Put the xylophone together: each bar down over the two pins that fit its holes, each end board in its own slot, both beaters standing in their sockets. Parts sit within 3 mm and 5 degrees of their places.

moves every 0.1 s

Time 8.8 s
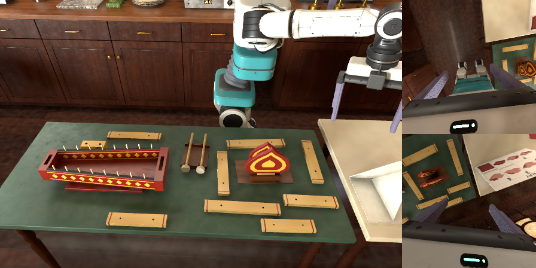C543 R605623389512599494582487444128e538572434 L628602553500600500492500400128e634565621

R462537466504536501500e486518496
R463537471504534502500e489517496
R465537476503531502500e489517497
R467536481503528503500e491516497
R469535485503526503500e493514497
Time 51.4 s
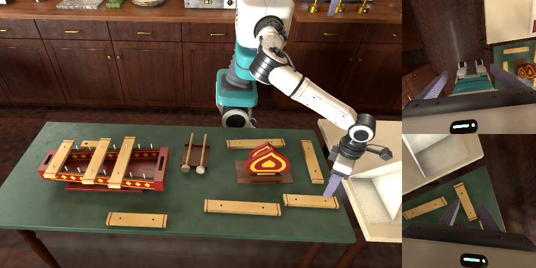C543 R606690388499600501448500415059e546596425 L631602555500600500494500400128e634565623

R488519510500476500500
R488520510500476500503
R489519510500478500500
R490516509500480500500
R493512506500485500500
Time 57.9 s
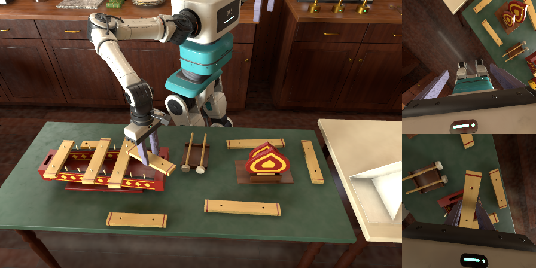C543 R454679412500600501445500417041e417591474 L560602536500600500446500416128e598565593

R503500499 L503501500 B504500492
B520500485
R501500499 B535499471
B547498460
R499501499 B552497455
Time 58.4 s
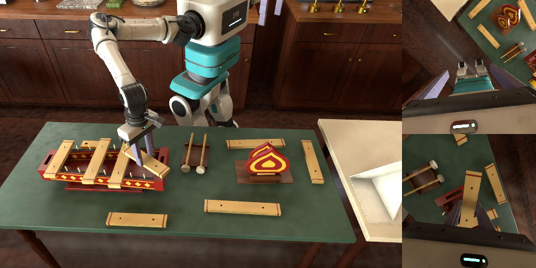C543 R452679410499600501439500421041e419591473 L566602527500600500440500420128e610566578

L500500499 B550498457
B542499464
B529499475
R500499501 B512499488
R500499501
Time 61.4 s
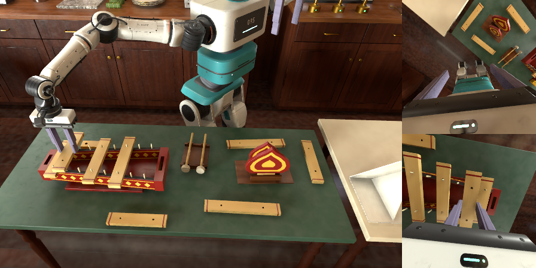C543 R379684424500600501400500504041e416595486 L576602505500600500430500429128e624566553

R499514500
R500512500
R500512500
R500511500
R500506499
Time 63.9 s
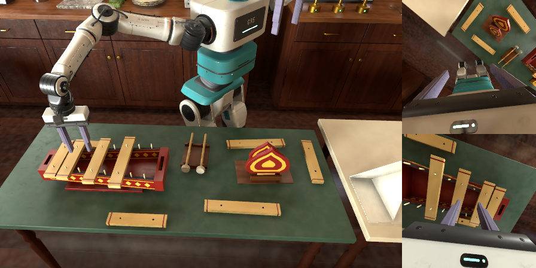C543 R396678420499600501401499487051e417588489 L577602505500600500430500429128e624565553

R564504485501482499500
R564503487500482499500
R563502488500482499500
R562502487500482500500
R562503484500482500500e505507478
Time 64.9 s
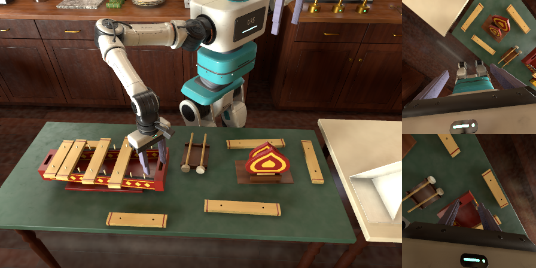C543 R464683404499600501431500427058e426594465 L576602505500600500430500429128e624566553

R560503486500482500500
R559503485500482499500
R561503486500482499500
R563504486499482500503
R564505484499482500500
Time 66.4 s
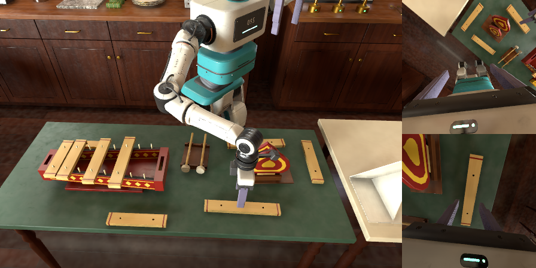C543 R533702388498600500494500400062e473629433 L576602505500600500430500429128e624566553

hold
R501509499
R503520499
R503528498
R502530497
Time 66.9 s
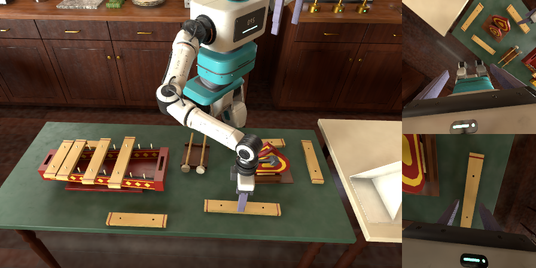C543 R534710388498600500493500400062e475632433 L576602505500600500430500429128e624566553

R502525498
R500517499
R500508500
hold
hold
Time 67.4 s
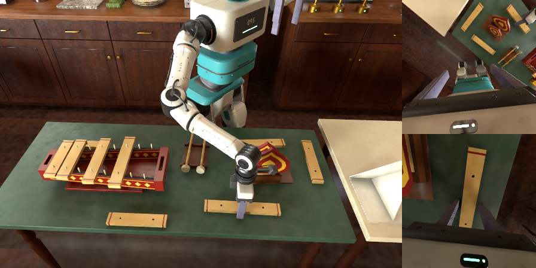C543 R535718387499600500494500400062e477635434 L576602505500600500430500429128e624566553

R500500500500500500460
R500500500500500500460
R500500500500500500460
hold
R499500500500500500460
R500500500500500500460
R500499500
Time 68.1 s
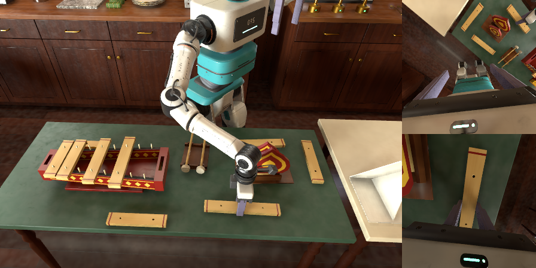C543 R535718387499600500494500400041e477635434 L576602505500600500430500429128e624566553

R500493499
R500485499
R500477499
R499474499
R500477499
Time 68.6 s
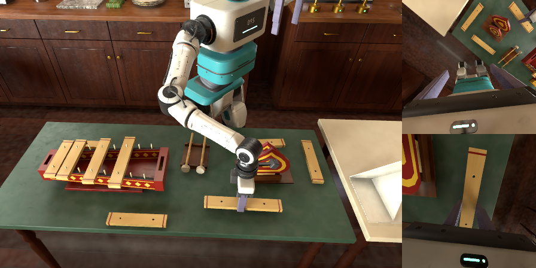C543 R534709387499600500494500400041e475632433 L576602505500600500430500429128e624566553

R500484499
R501492500
hold
hold
R500499500
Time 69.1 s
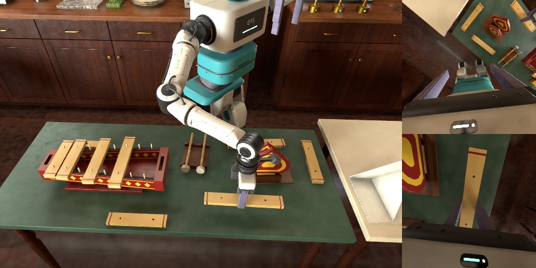C543 R534705387499600500493500400041e475630433 L576602505500600500430500429128e624566553

R499498500
R496489501500502500500
R491480504500506500500
R477476511500513500500
R464477518500520500500
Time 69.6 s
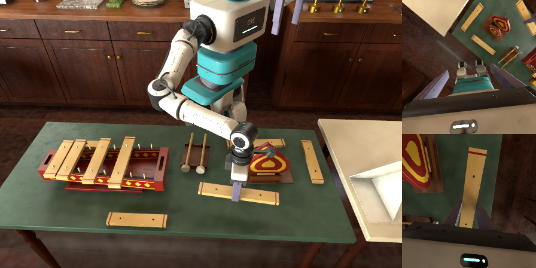C543 R527697390499600499479499402041e468627433 L577602505499600500430500429128e624566553

R455481521501524500500
R452486522501525500500
R451490522501525500500
R450492523501525500500
R451490523501525500500
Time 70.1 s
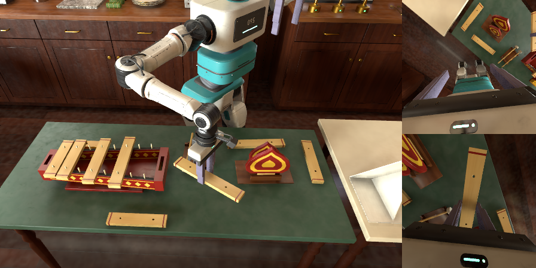C543 R501690402499600500437499422041e443613444 L576602505499600500430500429128e624566553

R452488524501525500500
R452487524501525500500
R452488523501525500500
R453488521501525500500e478470538
R455486520501525500500e481474539
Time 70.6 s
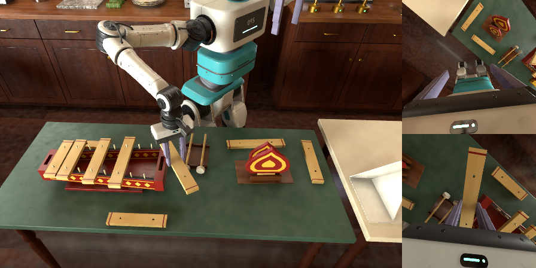C543 R475683413500600501408500460041e427593464 L576602505499600500430500429128e624566553

R455486519501525500500e485476538
R454489519500524501500e489478537
R457495518500522501500e492482534
R462502516501519500500e494488528
R475509510501513500500
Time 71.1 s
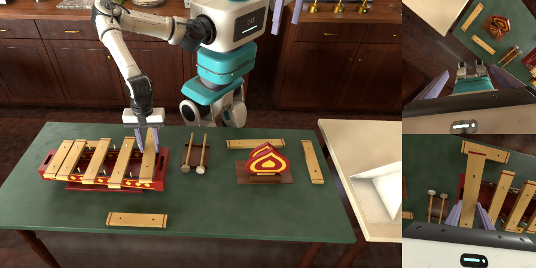C543 R452681423501600501400501501041e421583483 L576602505500600500430500429128e624566553

R487513504500507501500
R495510502
hold
R500500500500500500500
R501499500
R501500500
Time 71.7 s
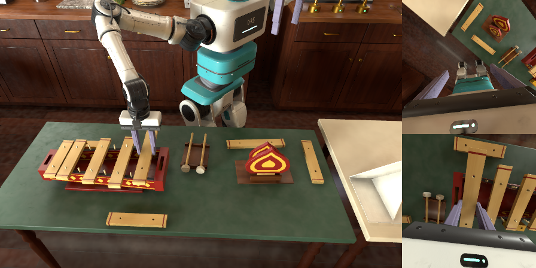C543 R450684423500600501400500505041e421582484 L576602505500600500430500429128e624566553

R500506501
R499513502
R499515501
R500513500
R500507500
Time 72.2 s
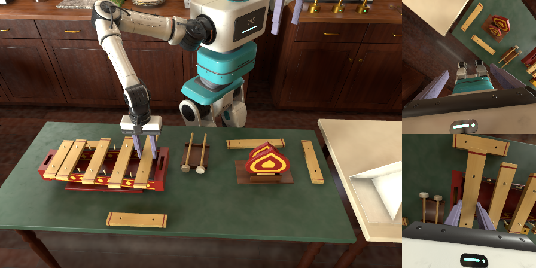C543 R450689424500600502400500504041e421584481 L576602505500600500430500429128e624566553

hold
hold
R500506500
R500513500500500500514
R500510500500500500510
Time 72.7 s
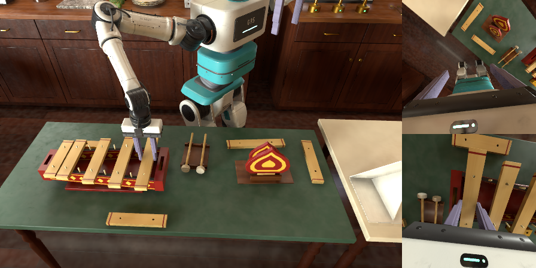C543 R450693424500600502400500504041e421584480 L576602505500600500430500429128e624566553

hold
hold
R500497500
R500488500
R501478500
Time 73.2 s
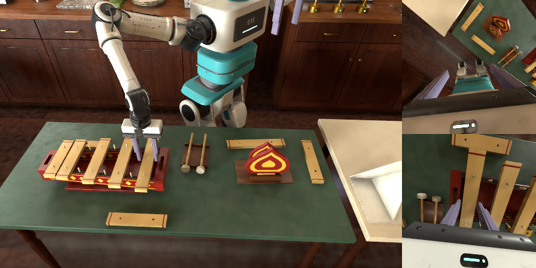C543 R450692424500600501400500504051e421584480 L576602505500600500430500429128e624566553

R502473500e497495513
R506473501
R520479502
R537487504500500500504
R552493506
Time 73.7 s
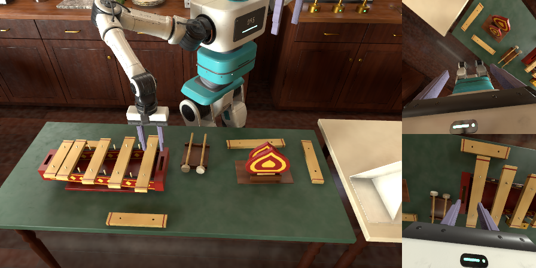C543 R459680425500600501400500504051e421581483 L576602505500600500430500429128e624566553

R560496507e507512471
R563498507
R563499507
R564498508
R564497510
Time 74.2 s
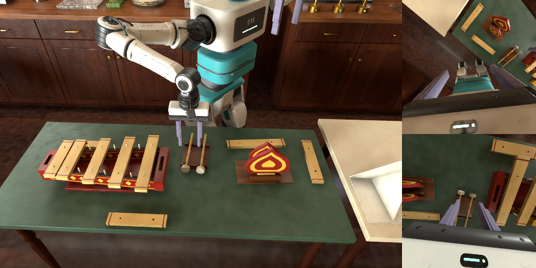C543 R493678429500600501400500504055e428592462 L576602505500600500430500429128e624566553

R563497509500501499500
R563497508
R564496507501501500505
R565496507500500500503e565552462
R567496507
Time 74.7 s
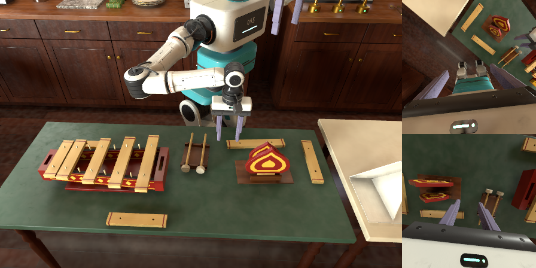C543 R524676433500600502400500506055e454622438 L576602505500600500430500429128e624566553

R568495507500500499500e571520477
R567496509e566499482
R564496509e562487487
R563497510e561486493
R564498511500500499503e561489499
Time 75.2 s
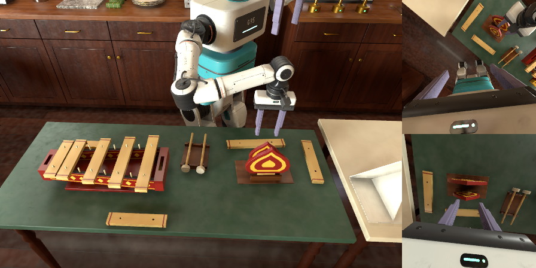C543 R564674439499600502400499506058e491623430 L576602505500600500430500429128e624565553

R564499509e562495506
R565500506500500499504
R565505505
R563512506
R557525506
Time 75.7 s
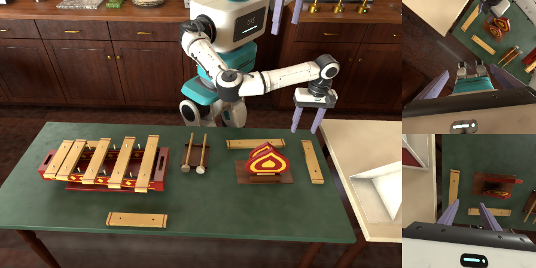C543 R598675443498600502400498506062e525620438 L576602505500600500430500429128e624566553

R549539504499500498500
R534550502
R520553499
R509544498
R503530499
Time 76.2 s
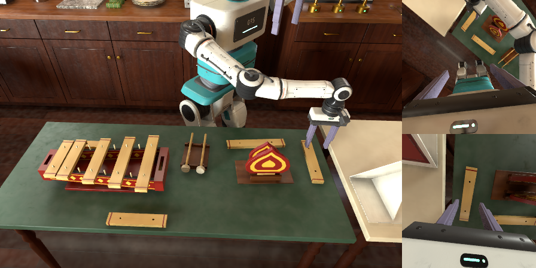C543 R615698444499600501400499506062e540628450 L577602505500600500430500429128e624566553

R499515499
R499505499
hold
R500501500
hold
hold
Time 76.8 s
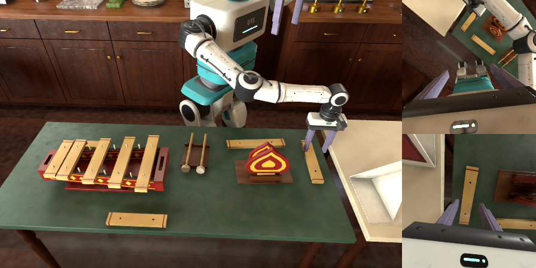C543 R614702444500600501400500506062e540630450 L576602505500600500430500429128e624566553

R501509500
R502519500
R503527500500501500500
R503528500
R502524500
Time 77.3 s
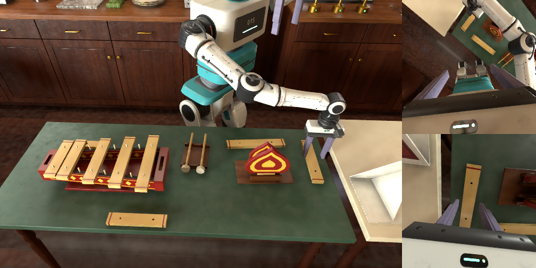C543 R615712444500600501400500507062e542634454 L577602505500600500430500429128e624566553

R502516501
R501509500
hold
R500500500
R500499500500500500460
R500500500500500500460
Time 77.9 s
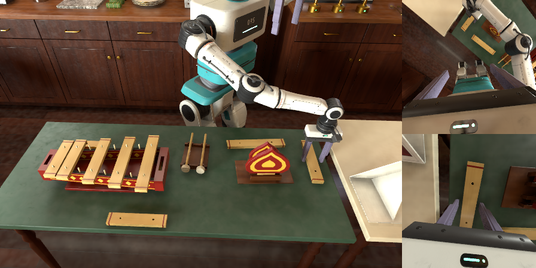C543 R616717444500600501400500507062e543635456 L576602505500600500430500429128e624566553

R500500500500500500460
hold
R500500500500500500460
R500500500500500500490
R500498500500500500490
R500493499500500500490
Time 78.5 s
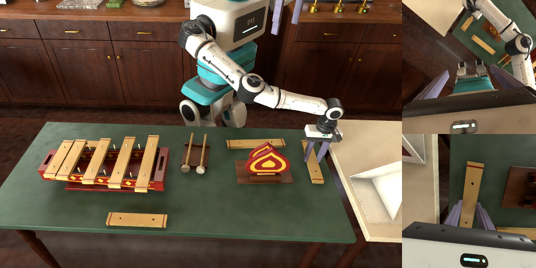C543 R616717444500600501400500507041e543635455 L576602505500600500430500429128e624566553

R500485498
R500478499
R500475499
R500479499
R500486501
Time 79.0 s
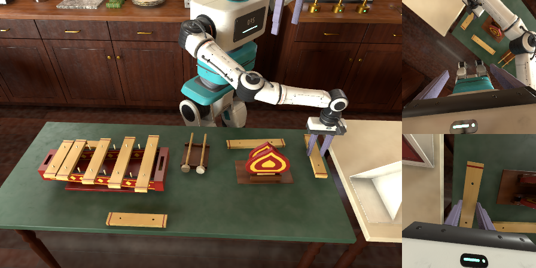C543 R616706444500600501400500507041e541631452 L576602505500600500430500429128e624566553

R500493501
hold
hold
R500488500
R500473500
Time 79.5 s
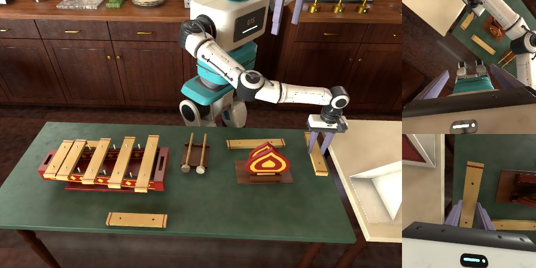C543 R616703444500600501400500507041e541630451 L577602505500600500430500429128e624566553

R501456500
R500445501
R493438500
R483438499
R467448497
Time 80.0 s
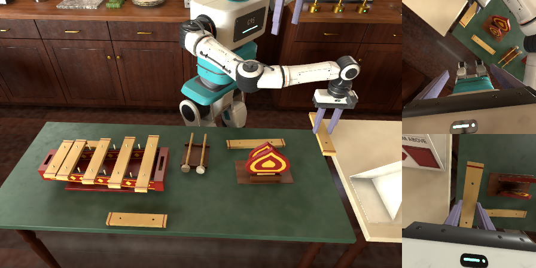C543 R613673444501600501400501507041e538616445 L577602505499600500430500429128e624566553

R453460496e460481472
R442477496e445481469
R434492497e438490473
R432503496
R433507493
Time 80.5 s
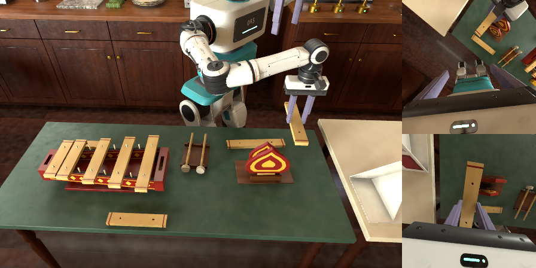C543 R582662441501600500400501507041e508611431 L576602505499600500430500429128e624566553

R434507493
R435505493501499501500
R435504493
R434504492
R433505492
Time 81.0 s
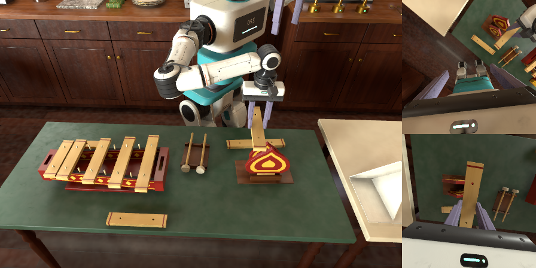C543 R546665437501600501400501506041e472612431 L576602505499600500430500429128e624566553

R433505492
R434506493
R435507495
R435507495500499501500
R435505494
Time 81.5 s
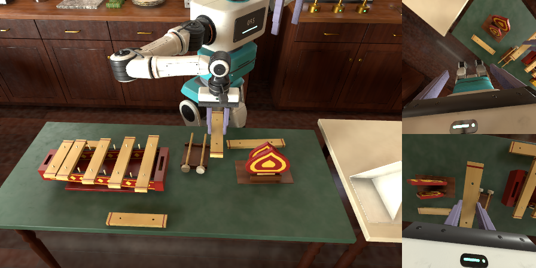C543 R510668433501600501400501506041e437608449 L576602505499600500430500429128e624566553

R435504494
R435504493
R435504493
R435504494500500501500e478491550
R435503494e484494545
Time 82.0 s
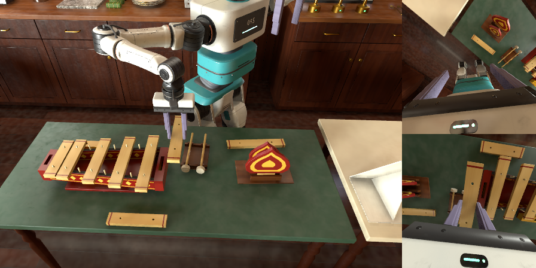C543 R475670429501600501400501505041e418601479 L576602505499600500430500429128e624566553

R435502494e489497539
R434504495500499501500e492498535
R434506497e494499532
R434507496e497500522
R435508494e498502515
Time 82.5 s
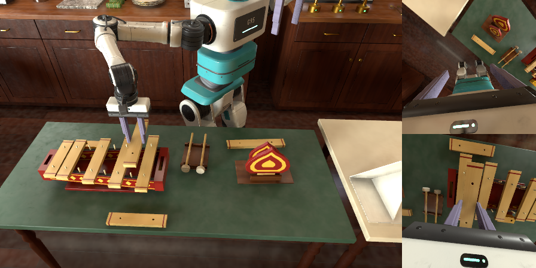C543 R439673426501600502400501505041e413600497 L576602505500600500430500429128e624566553

R440512493e499504506
R447516494e499507503
R464519496e500505497
R482518497e500504497
R494511498
